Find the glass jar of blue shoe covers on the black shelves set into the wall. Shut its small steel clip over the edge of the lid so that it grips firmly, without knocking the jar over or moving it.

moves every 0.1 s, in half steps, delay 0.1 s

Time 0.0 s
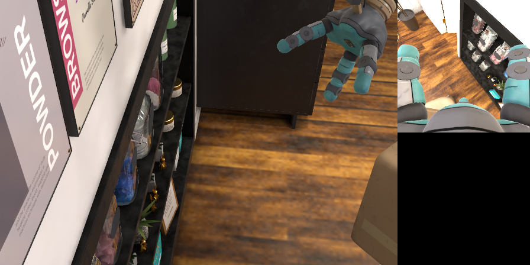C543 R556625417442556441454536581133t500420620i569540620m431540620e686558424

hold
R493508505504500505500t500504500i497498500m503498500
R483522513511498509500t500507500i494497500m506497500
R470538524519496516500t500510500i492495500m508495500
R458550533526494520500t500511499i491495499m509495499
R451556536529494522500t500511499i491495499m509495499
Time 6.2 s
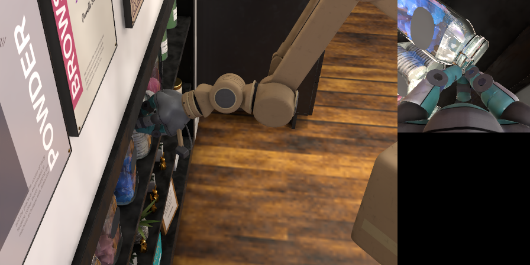C543 R471696467410544506457410503007t500485620i511506620m488507621e574594451

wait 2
R507500500t500496500i507504504m497502502
R516500500t500493500i512507501m494504499
R531500499499500497500t500490500i520511501m489506500
R546500497500500493500t500488500i515509498m488507498
R563500495501500491500t500488500i512507498m486508499
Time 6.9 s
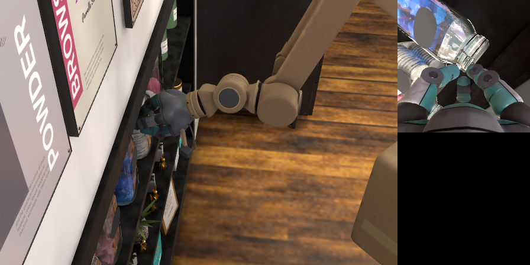C543 R475697467411545506455411503022t500478620i520511621m484509621e575592451

R576498493500500488500t500488500i509505499m487508499
R580494494498500483500t500488500i509505500m487507500
R577492494497500477500t500488500i510506500m488507500
R565490496499500478500t500488500i511506500m488507500
R550492497499500481500t500488500i511507500m489507500
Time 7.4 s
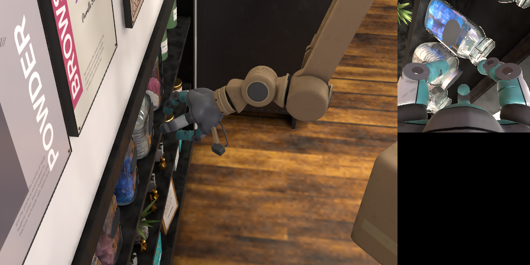C543 R494696466418557505444418504058t500460620i533519620m466519620e583582451

R531494499500500488500t500488500i511507500m489507500
R516496500499500495500t500488500i511507500m489506500
R505498499t500488500i511507500m489507500
R503498499t500488500i511507500m489507500
Rt500488500i511507500m489507500
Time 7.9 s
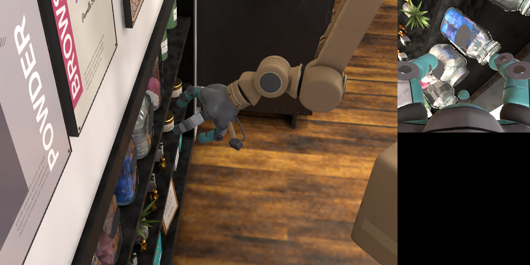C543 R500695466422562505438422504093t500442620i549528620m451528620e586579451

Rt500488499i511507499m489506499
Rt500488499i511506499m489506499
Rt500488499i511506499m489506499
Rt500490501i510506500m490506500
hold
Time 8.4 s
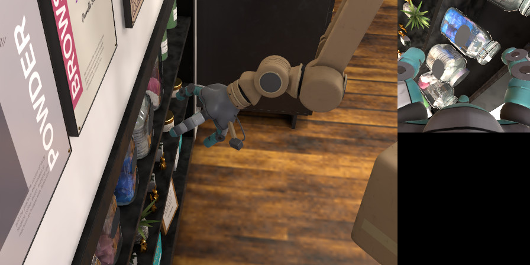C543 R500695466422562505438422504130t500424619i565538620m435537620e586579451

hold
hold
hold
hold
hold
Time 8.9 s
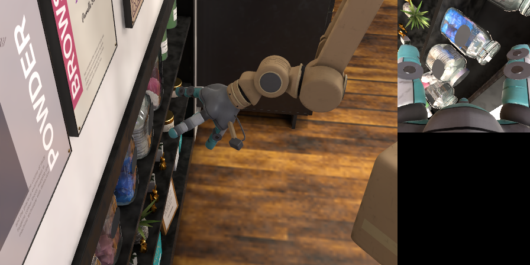C543 R500695466422562505438422504133t500420620i570540620m430540620e586579451

hold
hold
hold
hold
hold
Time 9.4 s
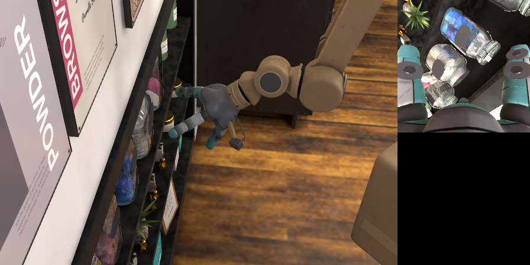C543 R500695466422562505438422504133t500420620i570540620m430540620e586579451

done
